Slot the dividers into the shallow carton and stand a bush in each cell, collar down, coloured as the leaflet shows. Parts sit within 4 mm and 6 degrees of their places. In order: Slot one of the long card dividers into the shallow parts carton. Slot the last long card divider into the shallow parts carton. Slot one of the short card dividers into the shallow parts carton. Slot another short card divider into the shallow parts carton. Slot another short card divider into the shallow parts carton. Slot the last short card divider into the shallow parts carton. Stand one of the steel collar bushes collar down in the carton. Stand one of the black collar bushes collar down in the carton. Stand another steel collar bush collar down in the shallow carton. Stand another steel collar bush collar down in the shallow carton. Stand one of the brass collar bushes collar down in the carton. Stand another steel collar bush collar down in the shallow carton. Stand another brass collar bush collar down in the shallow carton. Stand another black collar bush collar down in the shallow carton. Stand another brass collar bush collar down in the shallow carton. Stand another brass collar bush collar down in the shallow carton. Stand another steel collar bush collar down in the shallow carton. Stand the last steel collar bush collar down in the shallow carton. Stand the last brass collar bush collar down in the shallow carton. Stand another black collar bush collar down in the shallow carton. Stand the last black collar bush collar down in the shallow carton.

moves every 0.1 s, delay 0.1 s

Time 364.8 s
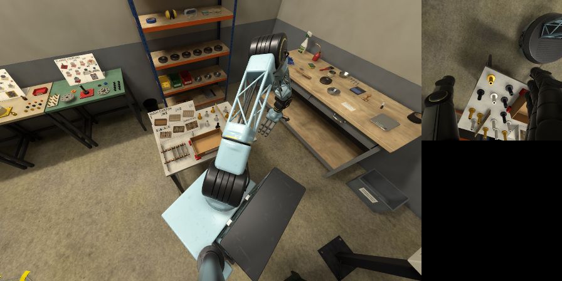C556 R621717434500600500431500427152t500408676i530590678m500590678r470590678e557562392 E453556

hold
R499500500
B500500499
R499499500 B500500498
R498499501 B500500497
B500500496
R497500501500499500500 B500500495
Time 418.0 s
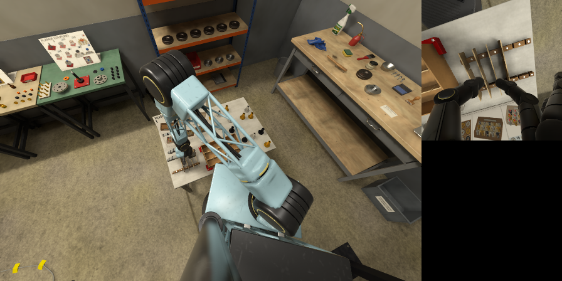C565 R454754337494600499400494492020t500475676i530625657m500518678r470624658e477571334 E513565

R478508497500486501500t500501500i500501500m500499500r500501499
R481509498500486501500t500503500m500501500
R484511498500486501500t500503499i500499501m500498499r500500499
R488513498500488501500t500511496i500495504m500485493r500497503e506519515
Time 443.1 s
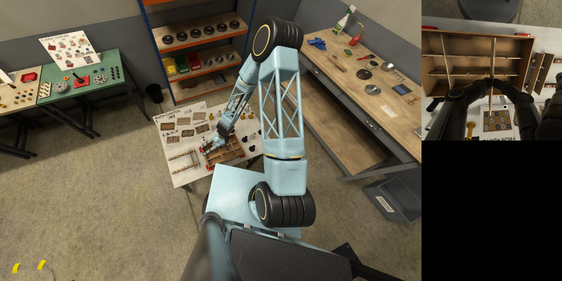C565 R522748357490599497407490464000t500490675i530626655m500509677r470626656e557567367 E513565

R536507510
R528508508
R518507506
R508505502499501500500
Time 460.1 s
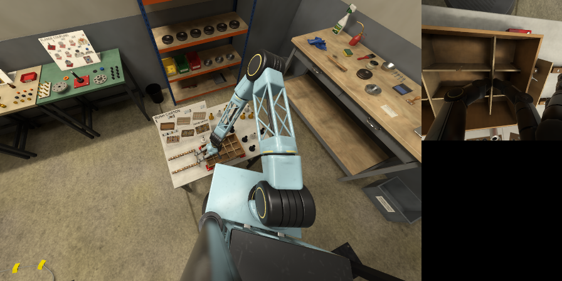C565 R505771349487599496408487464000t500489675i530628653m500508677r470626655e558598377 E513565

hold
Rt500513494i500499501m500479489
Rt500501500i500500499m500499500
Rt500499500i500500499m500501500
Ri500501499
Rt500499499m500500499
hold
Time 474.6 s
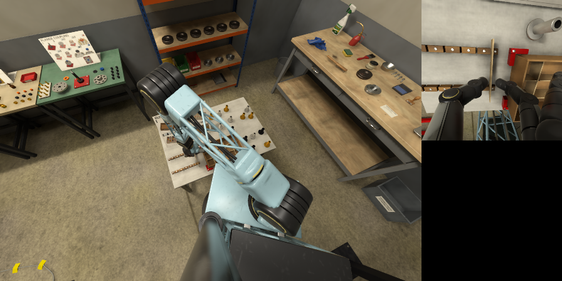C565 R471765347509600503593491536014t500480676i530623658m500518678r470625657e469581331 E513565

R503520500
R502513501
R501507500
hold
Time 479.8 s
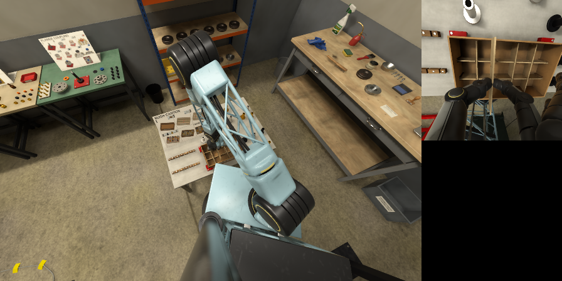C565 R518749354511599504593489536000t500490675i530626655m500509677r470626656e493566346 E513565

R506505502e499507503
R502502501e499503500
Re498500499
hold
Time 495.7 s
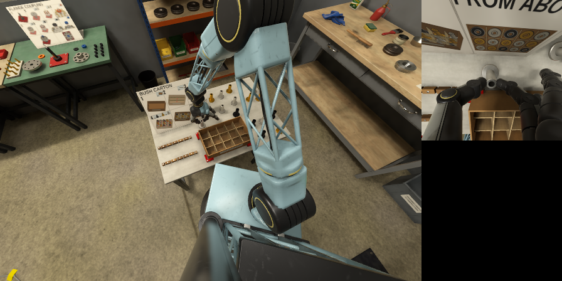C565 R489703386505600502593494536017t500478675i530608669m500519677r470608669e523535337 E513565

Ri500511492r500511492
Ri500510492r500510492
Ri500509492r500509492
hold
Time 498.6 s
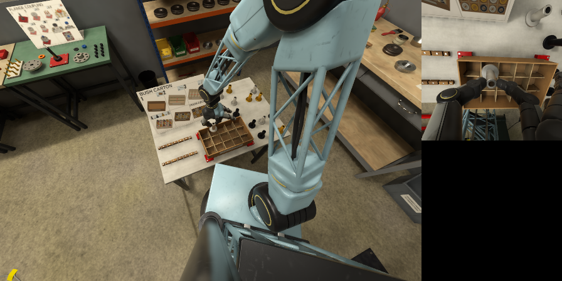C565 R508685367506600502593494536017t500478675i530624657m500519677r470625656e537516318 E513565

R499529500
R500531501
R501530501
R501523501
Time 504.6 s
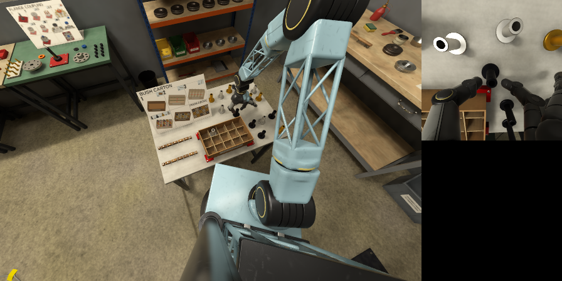C565 R553704410506600502593494536040t500468676i530624657m500531678r470625656e562538347 E513565

hold
R500500500
hold
R500499501t500504500m500496500
R500498502t500506500m500492500
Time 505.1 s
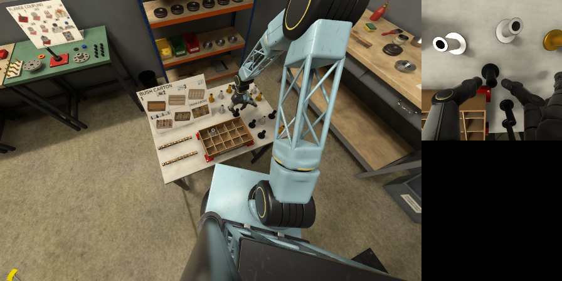C565 R553704410506600502593494536039t500468676i530624657m500530678r470625656e562538347 E513565

Rm500494500
Rt500506500m500494500
Rt500506500m500495500
Rt500505499i500499501m500492498r500498502
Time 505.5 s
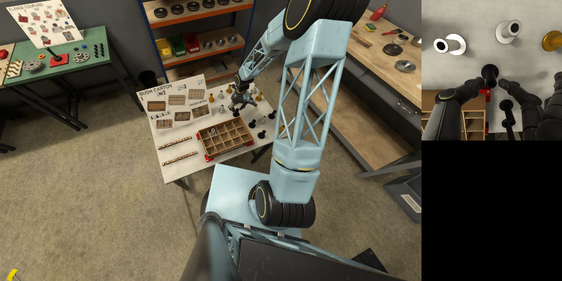C565 R553703410506600502593494536025t500475676i530624657m500523678r470625656e562537347 E513565

Rt500511496i500497503m500483494r500496504
R500500500t500511495i500493506m500483493r500493506
Rt500506498i500492506m500492497r500492506
R500494500i500492506m500492497r500492506
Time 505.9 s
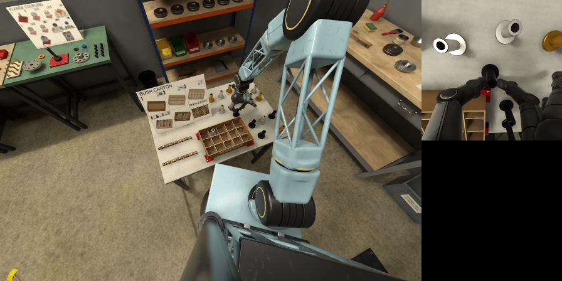C565 R553704410506600502593494536019t500477675i530619662m500519677r470619662e562538347 E513565

R500484501t500507497i500492506m500490496r500492506e507491492
R501473501t500508497i500492505m500488496r500492505e509485485
R501463500t500509497i500492505r500492505
R497460497i500492505m500487495r500492505
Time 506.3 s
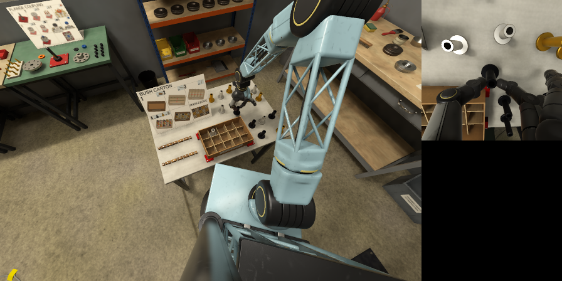C565 R553693410506600502593493536019t500477675i530609668m500519678r470609668e564532341 E513565

R493462494t500509497i500493504r500492505
R488471487i500493504r500492504
R482482477i500493504r500491504
R477491469i500494503r500492504
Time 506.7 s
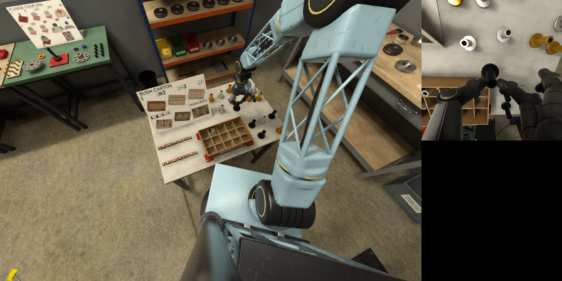C565 R548681405506600503593493536019t500477675i530601673m500519677r470599674e562523331 E513565

R475495467i500494503
R476496468
R476496469
R475496469e490490486
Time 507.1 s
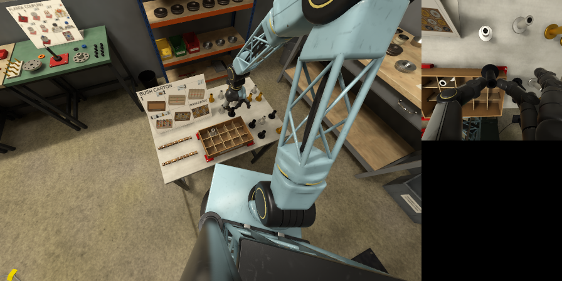C565 R537679391506600503593493536019t500477675i530596675m500519677r470594676e555518324 E513565

R475498468
R476501469
R475504470
R478506476
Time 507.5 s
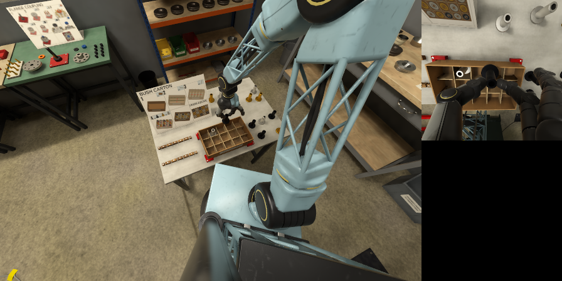C565 R526680378506600503593493536019t500477675i530596676m500519677r470594676e550515318 E513565

R487507484
R494505492
R497502496
hold
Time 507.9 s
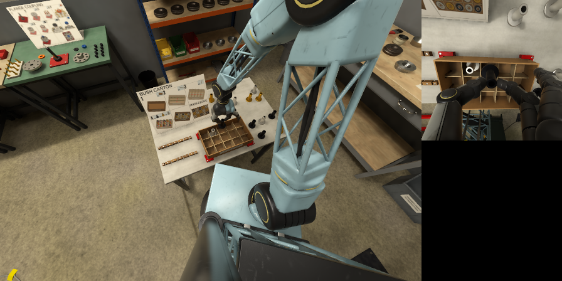C565 R522683373506600502593493536019t500477675i530595676m500519677r470594676e546515318 E513565

R500499499
hold
hold
hold
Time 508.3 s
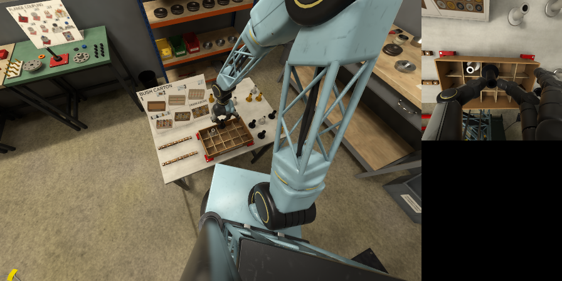C565 R522683373506600502593494536019t500477675i530595676m500519677r470594676e546515318 E513565

Ri500511494r500512494
hold
Ri500511494r500511494
Ri500511493r500511493
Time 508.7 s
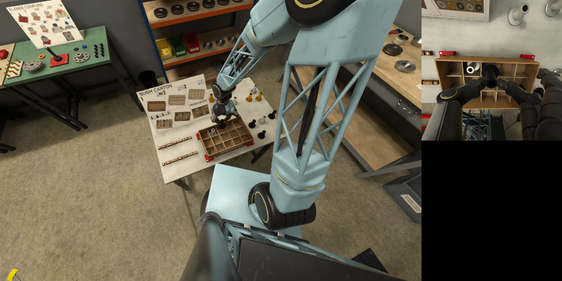C565 R522683373506600502593494536019t500477675i530605670m500519677r470605671e546515318 E513565

Ri500511493r500511493
Ri500511493r500511493
Ri500509493r500510492
Ri500508494r500510492
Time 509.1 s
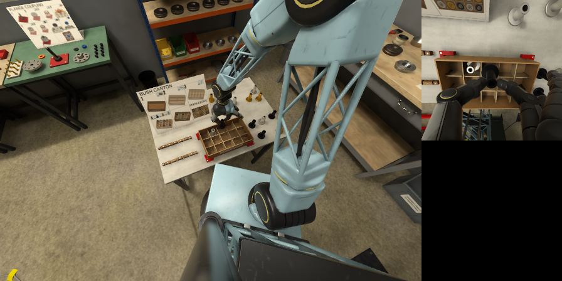C565 R522683373506600502593494536019t500477675i530618662m500519677r470618663e546515318 E513565

hold
hold
R501507499
R501515498
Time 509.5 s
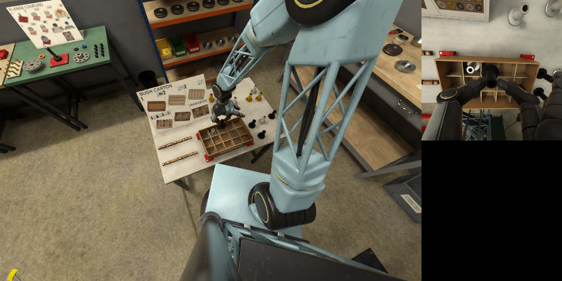C565 R522684373506600502593494536019t500477675i530623658m500519677r470625657e546515319 E513565

R501523498
R500527498
R500530498
R499529498
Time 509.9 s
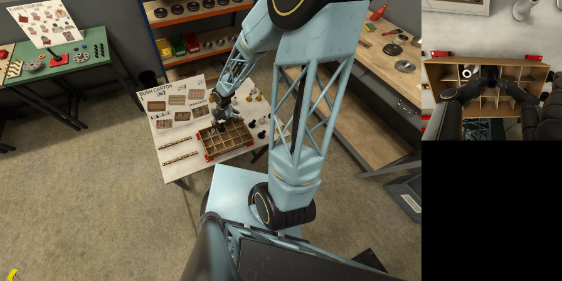C565 R523695372506600502593494536019t500477675i530623658m500519677r470625657e541522327 E513565

R499521498
R500512499
R500505500
R500503501
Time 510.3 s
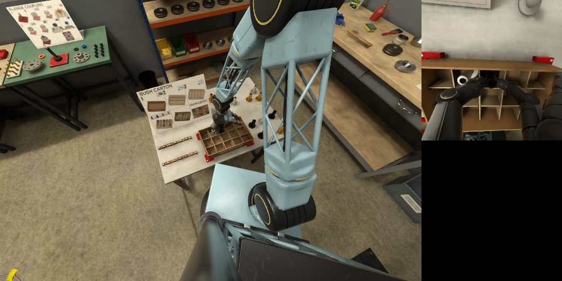C565 R522702372506600502593494536019t500477675i530623658m500519677r470625657e538526332 E513565

hold
hold
hold
R501499501
R502499503
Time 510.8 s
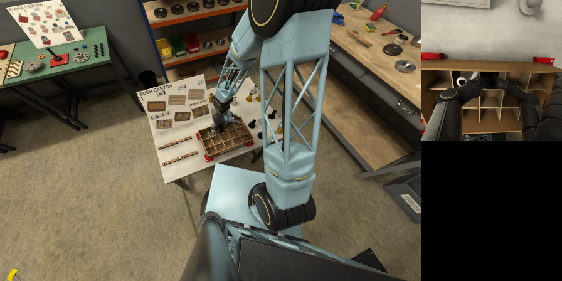C565 R522703372506600502593494536019t500477675i530623658m500519677r470625657e538526332 E513565

hold
hold
hold
Rt500504499i500501499m500493498r500501499
Rt500500499i500501500m500499500r500501500
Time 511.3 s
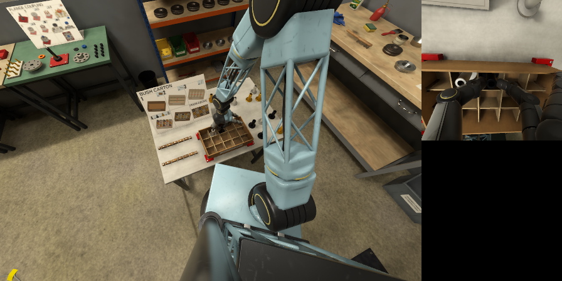C565 R523703373506600502593494536019t500477676i530624658m500519678r470625656e538526333 E513565

Rt500499500m500501500
R500500500i500499501
Rt500499500m500501500r500499501
Rt500499500i500501499m500501500
Rt500495500m500504500
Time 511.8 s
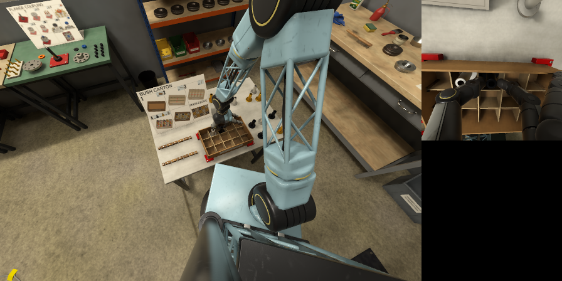C565 R523703373506600502593494536023t500475675i530622660m500521678r470625656e538526333 E513565

hold
Rt500497500m500504500
hold
Ri500503497m500502500
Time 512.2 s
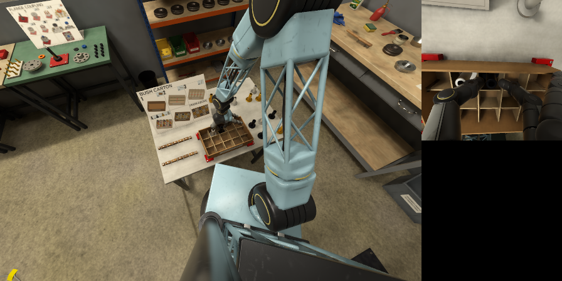C565 R523703373506600502593494536031t500471676i530622659m500526678r470625657e538526333 E513565

hold
hold
R501489499t500499500e510493493
R502478500
R506471508
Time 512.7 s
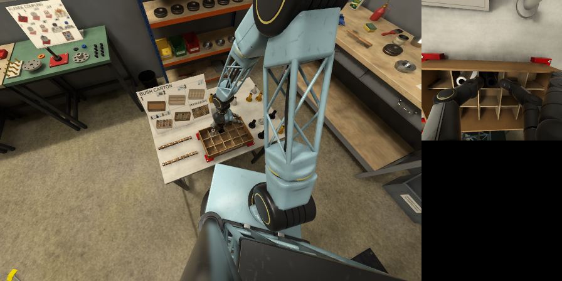C565 R523698373506600502593493536032t500471676i530622659m500527678r470625657e541523329 E513565

R509472518
R514480528
R518488534
R521493537
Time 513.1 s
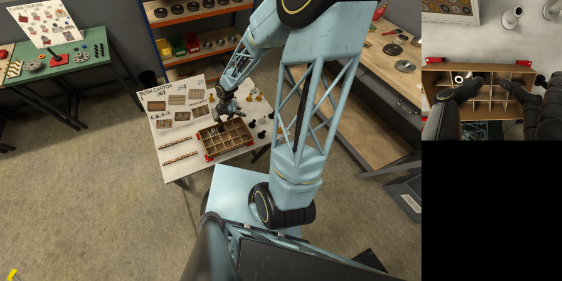C565 R529689383506600502593493536033t500471676i530622659m500527678r470625657e549521328 E513565

R523496538
R523496538
R522496538e520510514
R522497536
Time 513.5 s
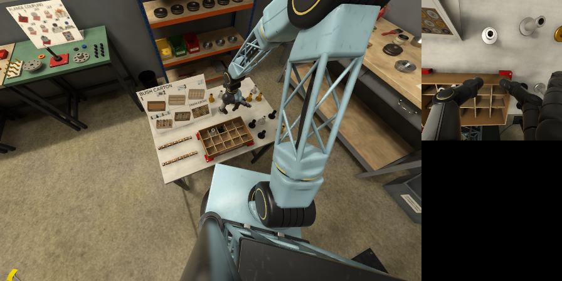C565 R538687400506600502593494536033t500471676i530622659m500527678r470625657e557525334 E513565

R522497535
R522498536
R522499539
R524500539
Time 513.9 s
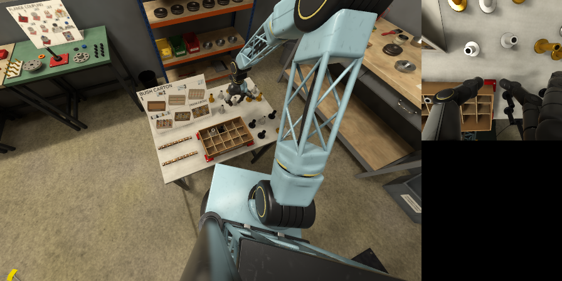C565 R548686415506600502593494536033t500471676i530622659m500527678r470625657e564531340 E513565

R524499539
R523500538
R521501538e515520517
R521501537
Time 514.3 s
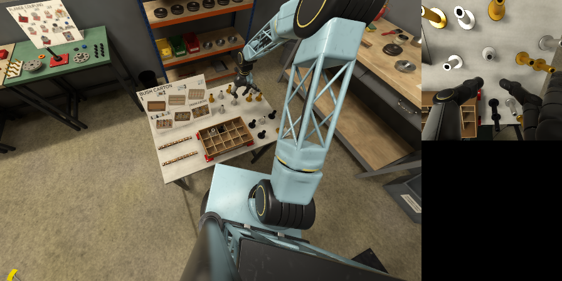C565 R558686432506600501593494536033t500471676i530622659m500527678r470625657e570539347 E513565

R522501536
R522502536
R521504537
R522505537
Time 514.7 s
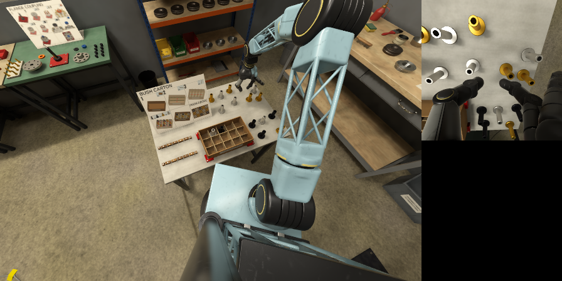C565 R567687448506600501593494536033t500471676i530622659m500527678r470625657e575549355 E513565

R523505537
R524507538
R523509536
R515509526e509526513
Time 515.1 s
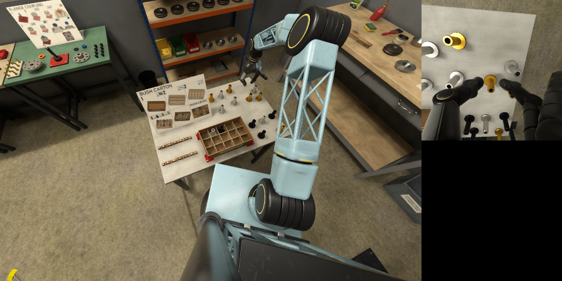C565 R577690464506600501593494536033t500471676i530622659m500527678r470625657e578563363 E513565

R507508514e506516508
R503505506e502507503
R500503503e500503501
Re499500500
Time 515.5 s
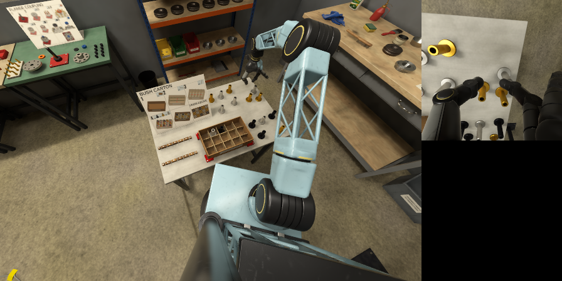C565 R580693468506600502593494536033t500471676i530622659m500527678r470625657e580568365 E513565

hold
hold
hold
R505499500t500498500m500503500
R511498499t500497500m500504500
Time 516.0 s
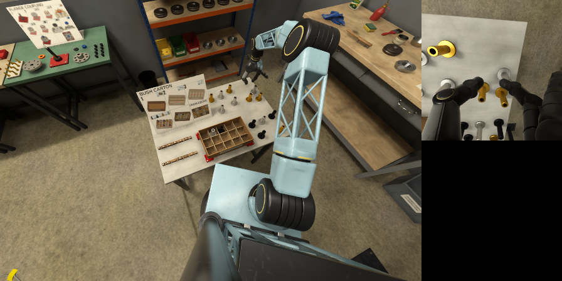C565 R580693468506600502593494536033t500471676i530622659m500527678r470625657e580568365 E513565

R517499499
R520501498t500498500
R520503499
R518505500
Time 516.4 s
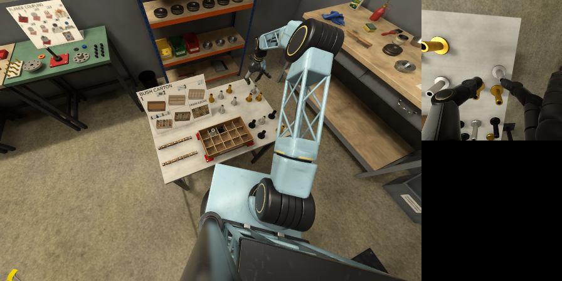C565 R587693467506600502593494536039t500468676i530622659m500530678r470625657e584568365 E513565

R517508500
R515512500
R509516500
R503519500
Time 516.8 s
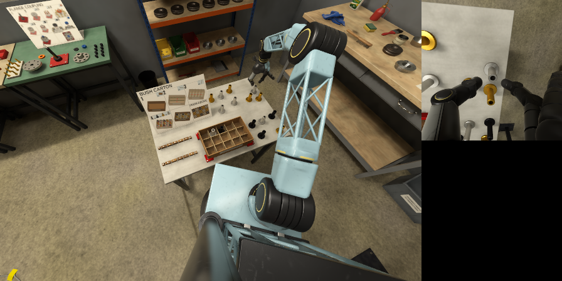C565 R594697467506600502593494536040t500468676i530622659m500531678r470625657e587572366 E513565

R500515500
R500510500
hold
R500502500
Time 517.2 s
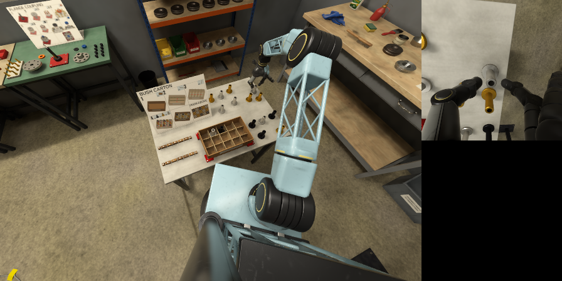C565 R594703467506600502593494536040t500468676i530622659m500531678r470625657e587574367 E513565

hold
hold
hold
Rt500503500i500503497m500497500
R500500499t500507500m500493500
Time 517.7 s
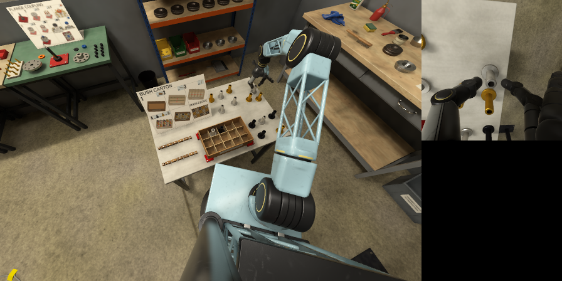C565 R594703468506600502593494536039t500468676i530622659m500530678r470625657e587574367 E513565

Rt500510500m500490500
Rt500502499i500503497m500497499
Rt500508498i500500499m500488496r500497503
Rt500501500i500503497m500498500r500499500
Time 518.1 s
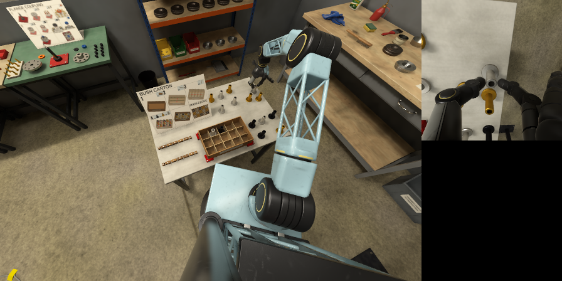C565 R594703467506600502593494536024t500475675i530621661m500522677r470625657e587574367 E513565

Rt500503501m500498501
Rt500503499i500505496m500496499r500500499
Rt500510496i500501499m500484493r500495504
Rt500517493i500496503m500474488
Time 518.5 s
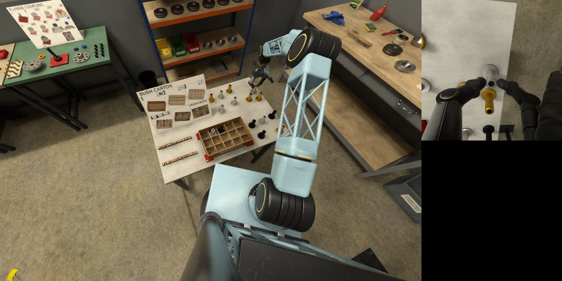C565 R594703467506600502593494536020t500477675i530622660m500520677r470622658e587574367 E513565

Ri500491507r500492506
Rt500517494m500475489r500492506
Ri500492506r500492506
Ri500492505r500492505
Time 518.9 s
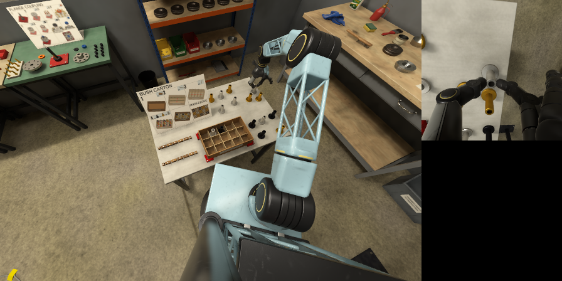C565 R594703467506600502593494536018t500478675i530613667m500519676r470613666e587574367 E513565

Ri500492505m500475489r500492505
Ri500507495r500506496
Ri500511492r500511493
hold
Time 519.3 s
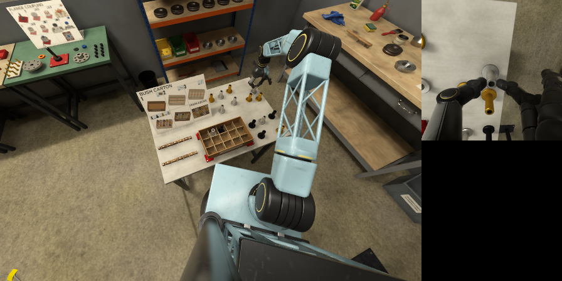C565 R594703467506600502593494536018t500478675i530614666m500519676r470614665e587574367 E513565

Ri500508493r500510492
Ri500509492r500509492
Ri500508493r500507494
Ri500505496
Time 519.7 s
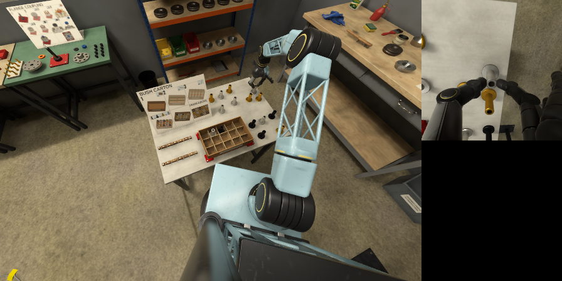C565 R594703467506600502593494536018t500478675i530624657m500519676r470625656e587574367 E513565

hold
hold
hold
R500490500
R499480500
